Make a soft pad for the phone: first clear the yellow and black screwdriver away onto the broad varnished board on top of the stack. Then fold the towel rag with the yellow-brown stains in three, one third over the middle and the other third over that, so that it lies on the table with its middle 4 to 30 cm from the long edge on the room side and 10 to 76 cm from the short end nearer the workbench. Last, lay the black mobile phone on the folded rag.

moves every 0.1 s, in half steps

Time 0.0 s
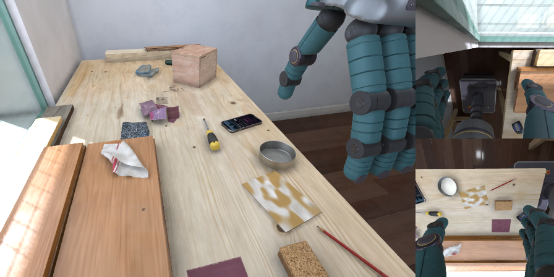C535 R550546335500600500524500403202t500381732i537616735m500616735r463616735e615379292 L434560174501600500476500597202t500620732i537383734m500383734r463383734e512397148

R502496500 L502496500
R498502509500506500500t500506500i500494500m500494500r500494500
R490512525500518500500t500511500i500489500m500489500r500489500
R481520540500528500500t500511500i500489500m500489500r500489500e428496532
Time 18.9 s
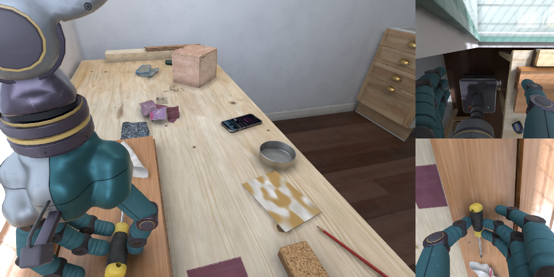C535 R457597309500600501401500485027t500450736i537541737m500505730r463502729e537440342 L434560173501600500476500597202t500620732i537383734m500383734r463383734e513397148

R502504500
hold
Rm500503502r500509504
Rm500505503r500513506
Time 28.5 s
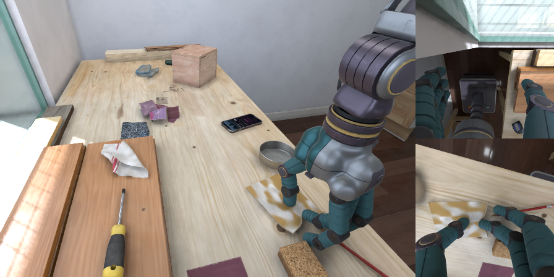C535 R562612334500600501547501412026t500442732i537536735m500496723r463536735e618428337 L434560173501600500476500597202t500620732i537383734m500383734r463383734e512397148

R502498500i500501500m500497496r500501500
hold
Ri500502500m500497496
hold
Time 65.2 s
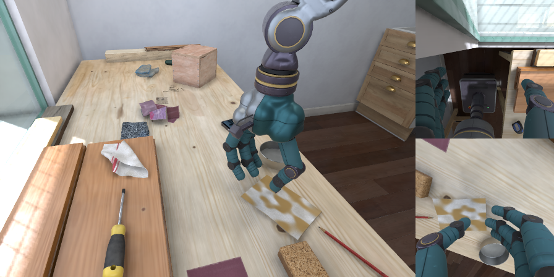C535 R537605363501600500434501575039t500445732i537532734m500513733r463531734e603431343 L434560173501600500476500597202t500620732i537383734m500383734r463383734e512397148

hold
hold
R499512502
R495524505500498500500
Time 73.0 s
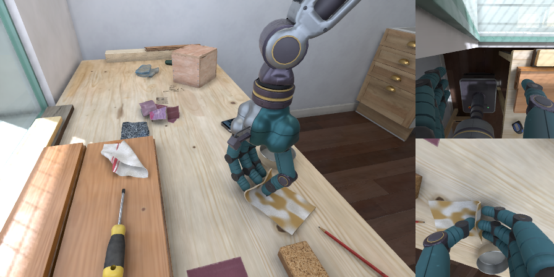C535 R536612364500600500433500574005t500460732i537505729m500494720r463505729e602437345 L434560173501600500476500597202t500620732i537383734m500383734r463383734e512397148

Rt500511502i500492495r500492495
Rm500498498r500492495
Rt500512501i500493495r500494495
Rt500515499i500496496r500496496
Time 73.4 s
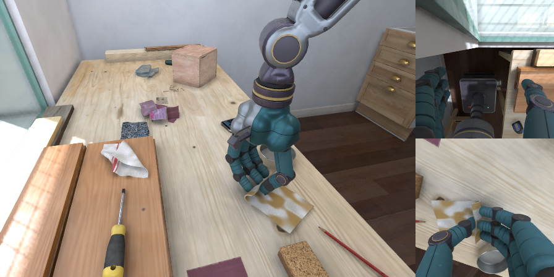C535 R536611364501600500433500574000t500467734i537497724m500494719r463497723e602437345 L434560173501600500476500597202t500620732i537383734m500383734r463383734e512397148

Rt500515498i500496496r500497497
hold
hold
hold
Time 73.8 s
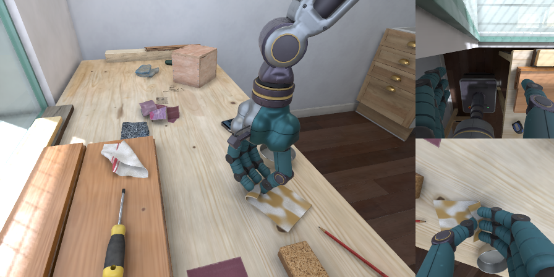C535 R536611364501600500433501574000t500471735i537494721m500497720r463494721e602437345 L434560173501600500476500597202t500620732i537383734m500383734r463383734e512397148

hold
hold
hold
hold
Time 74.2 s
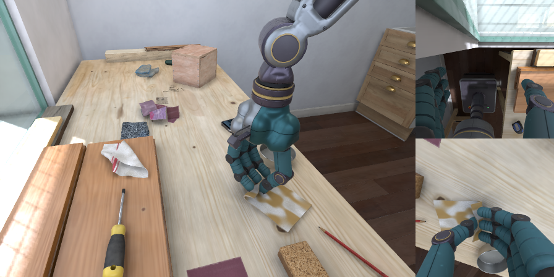C535 R536611364501600500433501574000t500472735i537494720m500497720r463494720e602437345 L434560173501600500476500597202t500620732i537383734m500383734r463383734e512397148

hold
hold
hold
hold
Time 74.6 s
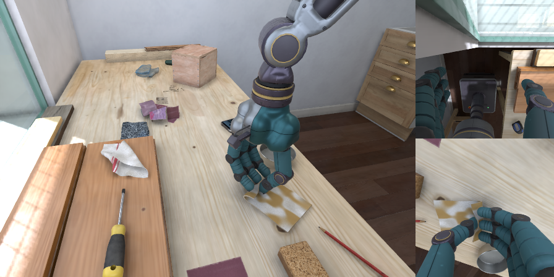C535 R536611364501600500433501574000t500472735i537494720m500497720r463494720e602437345 L434560173501600500476500597202t500620732i537383734m500383734r463383734e512397148

hold
hold
hold
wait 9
R503496497
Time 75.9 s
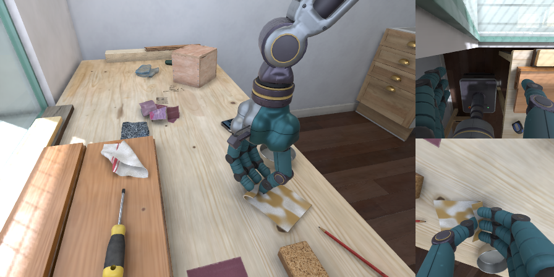C535 R536611364501600500433501574000t500472735i537494720m500497720r463494720e602437345 L434560173501600500476500597202t500620732i537383734m500383734r463383734e512397148

R507492494
R512490489
R517490484
R518492481
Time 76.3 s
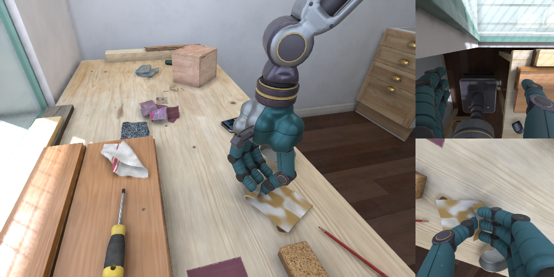C535 R537610363500600501433500574000t500472735i537494720m500498720r463494720e603434344 L434560174501600500476501597202t500620732i537383734m500383734r463383734e512397148

R519496479
R519498479
R520496481
R518496479
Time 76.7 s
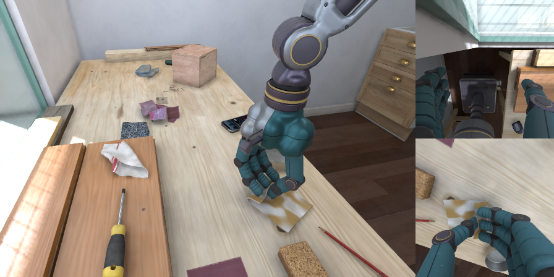C535 R541610359500600501433499574000t500472735i537494720m500498720r463494720e605432343 L434560173501600500476500597202t500620732i537383734m500383734r463383734e512397148

R518496483
R513498486
hold
hold
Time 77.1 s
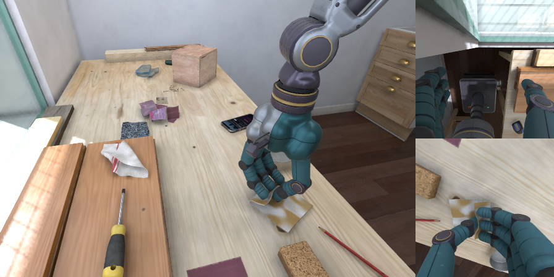C535 R544610356500600501433499574000t500472735i537494720m500498720r463494720e606431342 L434560173501600500476500597202t500620732i537383734m500383734r463383734e512397148

hold
hold
hold
hold
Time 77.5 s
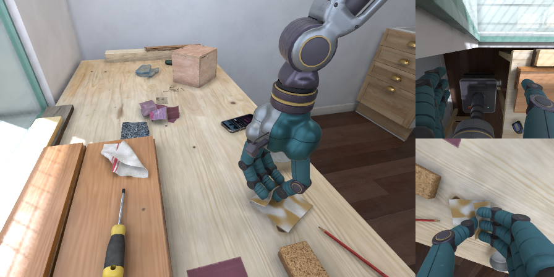C535 R544610356500600501433499574000t500472735i537494720m500498720r463494720e606431342 L434560174501600500476500597202t500620732i537383734m500383734r463383734e512397148

hold
hold
hold
hold
